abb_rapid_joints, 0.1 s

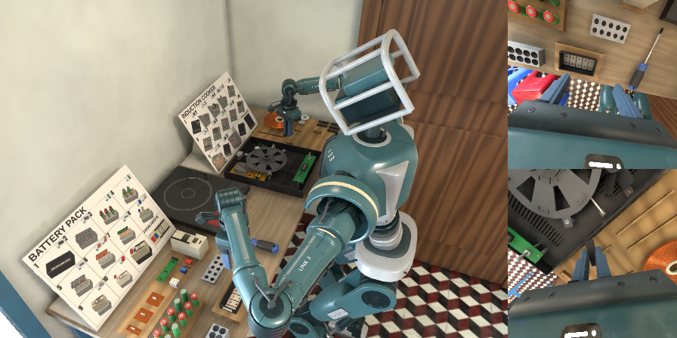R joints 91 77 -100 98 -86 81 -40, 420 -420 894, -2 8 -100, 87 -49 -6, 13. L joints 64 81 -55 134 -86 99 52, 312 312 970, 0 -1 -100, 1 -100 1, 80. Torso joints 372. Base. Camera -57 912 1856, 34 -69 -64, -91 -41 -4
T_ROB_R: MoveAbsJ [91.5,76.6,-100.0,97.9,-85.9,81.1,-39.9], vmax, fine, tool0;
T_ROB_R: g_MoveTo 12.7;
T_ROB_L: MoveAbsJ [63.6,81.1,-54.8,133.6,-86.4,99.0,52.0], vmax, fine, tool0;
T_ROB_L: g_MoveTo 80.0;
Set_torso [371.6];
Set_base [0.0,0.0,0.0];

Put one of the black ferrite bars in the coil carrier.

T_ROB_R: MoveAbsJ [90.3,68.4,-98.7,96.5,-84.9,82.4,-48.2], vmax, fine, tool0;
T_ROB_R: g_MoveTo 0.3;
T_ROB_L: MoveAbsJ [63.5,81.2,-54.8,133.6,-86.4,99.0,52.0], vmax, fine, tool0;
